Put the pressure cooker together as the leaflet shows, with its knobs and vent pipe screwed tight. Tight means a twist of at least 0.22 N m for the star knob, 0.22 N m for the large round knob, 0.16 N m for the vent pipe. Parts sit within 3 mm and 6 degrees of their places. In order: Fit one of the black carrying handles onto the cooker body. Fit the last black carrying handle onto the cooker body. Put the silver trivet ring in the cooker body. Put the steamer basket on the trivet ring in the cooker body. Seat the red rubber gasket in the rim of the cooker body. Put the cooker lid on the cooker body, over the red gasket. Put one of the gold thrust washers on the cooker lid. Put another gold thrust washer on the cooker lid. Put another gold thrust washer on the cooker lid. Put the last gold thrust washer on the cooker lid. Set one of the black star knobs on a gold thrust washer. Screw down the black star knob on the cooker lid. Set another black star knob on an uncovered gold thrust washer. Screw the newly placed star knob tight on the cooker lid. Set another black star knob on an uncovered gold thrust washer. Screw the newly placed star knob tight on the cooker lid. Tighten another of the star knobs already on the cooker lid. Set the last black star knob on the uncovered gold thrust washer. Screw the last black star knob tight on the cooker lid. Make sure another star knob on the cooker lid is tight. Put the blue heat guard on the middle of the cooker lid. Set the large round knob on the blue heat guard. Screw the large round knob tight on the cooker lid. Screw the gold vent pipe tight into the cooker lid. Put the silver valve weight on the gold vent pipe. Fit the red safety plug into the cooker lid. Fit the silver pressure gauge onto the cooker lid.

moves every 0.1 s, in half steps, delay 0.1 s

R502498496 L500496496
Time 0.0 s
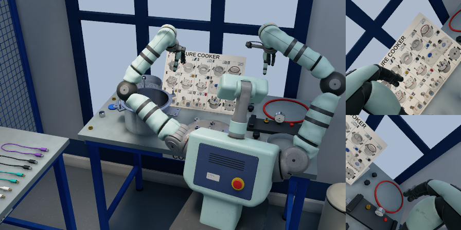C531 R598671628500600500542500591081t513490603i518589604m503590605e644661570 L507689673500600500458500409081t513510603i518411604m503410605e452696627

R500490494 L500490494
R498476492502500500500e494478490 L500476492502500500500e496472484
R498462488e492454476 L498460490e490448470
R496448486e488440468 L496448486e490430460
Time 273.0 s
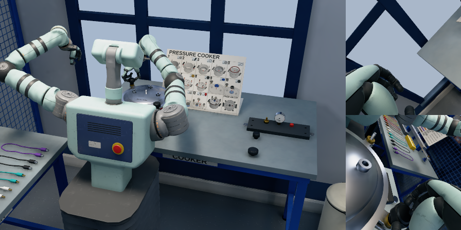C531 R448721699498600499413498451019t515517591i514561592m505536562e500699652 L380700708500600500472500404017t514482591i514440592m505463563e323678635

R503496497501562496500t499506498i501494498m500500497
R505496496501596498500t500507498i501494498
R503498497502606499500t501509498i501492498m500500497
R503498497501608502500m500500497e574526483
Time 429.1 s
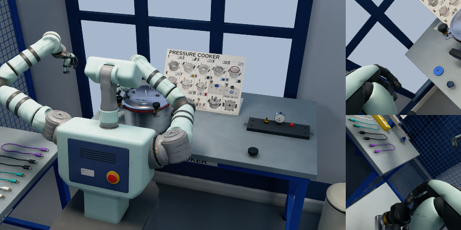C531 R439720651500600500400500505024t513514591i513565592m506536562e513708609 L384693670500600500469500405028t513489591i513433592m506463562e327678600

R499496496500394500500i501495500
R501496496502428499500i501495500
R501496496502474499500t500499500i500498499
Rt500503499i501496498m500500498
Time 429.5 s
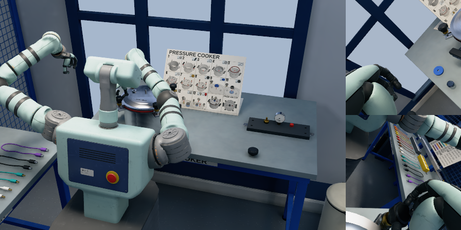C531 R438720651499600499417498445020t514516591i514560592m506536562e496700610 L383694670500600500469500405028t513489591i513433592m506463562e327678600

Rt500507498i501493497m500500497
R503498497502504499500
R503496497501538498500t500508498i501491497m500500497
R503496497501580498500
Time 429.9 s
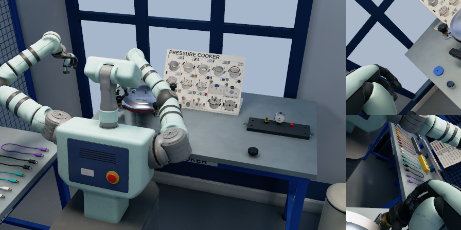C531 R438720651499600500414499449019t514517591i514560591m506536559e495700610 L383694670500600500469500405028t513489591i513433592m506463562e327678600

R503496497500602500500m500500497
R503498497501608502500e575532494
R503498497501610502500
R503498497501610502500m500500498
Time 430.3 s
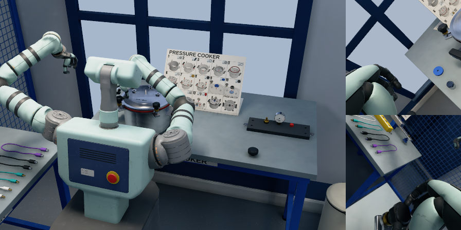C531 R439720651501600500403501523018t513517591i514560592m506536556e512707609 L384694670500600500469500405028t513489591i513433592m506463562e327678600

R501496496501610502500e526464496
R501496496501608502500
R501496496501608502500m500501498
R501496496502610499500
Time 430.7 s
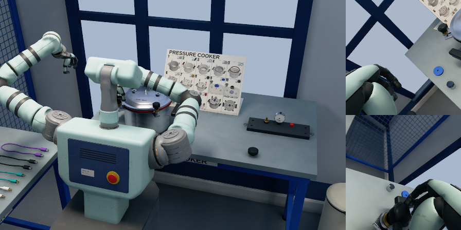C531 R439720651500600499451500587018t513517591i514560592m506537554e519700608 L384694670500600500469500405028t513489591i513433592m506463562e327679600

R501496496502610499500
R501496496502610499500t501507498i501492498
R501496498501610498500t501503499i501497499
R501496498501606498500t500499500i500501500
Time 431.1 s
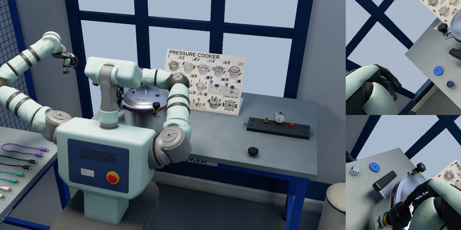C531 R439721651500600500531500595019t513518591i514560592m506537553e506680607 L384694670500600500469500405028t513489591i513433592m506463562e327679600

R501494498502574499500
R501494498502526499500t500498500i500502500e469496495
R503498497500468500500t500497500i500502500
R506498498500420500500t500497500
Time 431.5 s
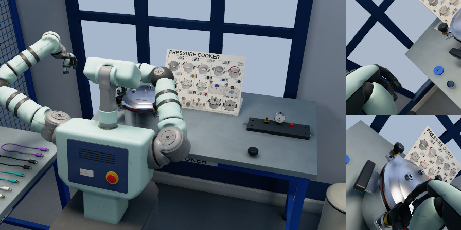C531 R438720651501600500564500577022t513516591i514563592m506537553e491670602 L383694670500600500469500405028t513489591i513433592m506463562e327679601

R503496497500398500500i499501500
R501496496501392502500i499501500m500499504
R499498498501390502500m500500505e577608514
R502498499500390500500t501501500m500501506
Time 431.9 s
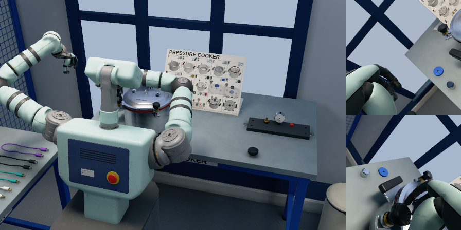C531 R439720651500600500493500600024t513513591i513564592m506537555e510684608 L384693670500600500469500405028t513489591i513433592m506463562e327679600

R501498498500392500500m500500505
R501500498501392502500m500499504
R502498499501392502500m500499503
R502498499501392502500e468544505
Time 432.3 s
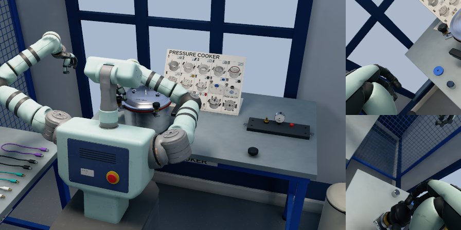C531 R439720651501600500422501562024t513514591i513564592m506536561e519703608 L384694670500600500469500405028t513489591i513433592m506463562e327678600

R499498498499390502500
R499498496500390500500t500501500i500498500
R499496496502392499500t501504500i501495500
R501496496500396500500i501495500
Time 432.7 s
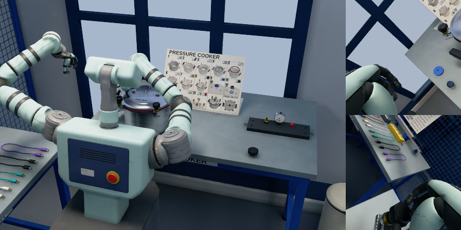C531 R439720651500600500401500483022t514515591i513563592m506536562e509707610 L384694670500600500469500405028t513489591i513433592m506463562e327678600

R501498496500430500500t500504500
R501498496502476499500t499500500i500498499
R503496495501532498500t499503499i501495498m500500498
R505496496501582498500t499507498i501493497m500500497
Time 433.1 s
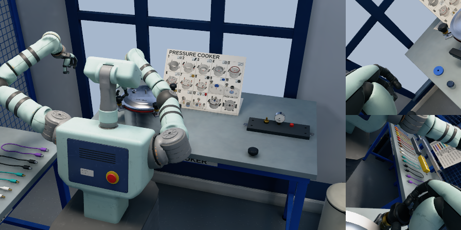C531 R438720651499600499414499449020t514516591i514560592m506536562e495700610 L383694670500600500469500405028t513489591i513433592m506463562e327678600

R505498496502604499500e587546499
R503498497502608499500t501509498i501492498m500500497
R503496497500610500500t502508498
R503498497501610502500m500500497e546484492
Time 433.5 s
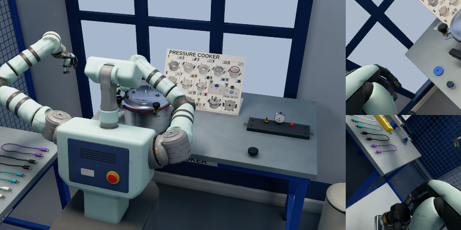C531 R439720651501600500403501523018t513517591i514560591m506536558e513707609 L384693670500600500469500405028t513489591i513433592m506463562e327678600

R501498496501610502500i501491497
R501498496501610502500
R501498496502610501500m500500498
R501498496502610499500
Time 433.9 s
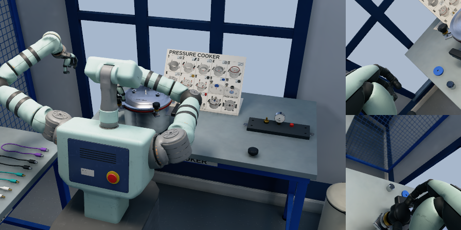C531 R439720651500600499451500587018t513518591i514560592m506536556e519698608 L384694670500600500469500405028t513489591i513433592m506463562e327678600

R501498496502608499500
R499496496502608499500t501507498i501492497m500501499
R501496498501610498500t501503499i501497499m500500499
R501496498501608498500t500499500i500500501m500500501e390442475
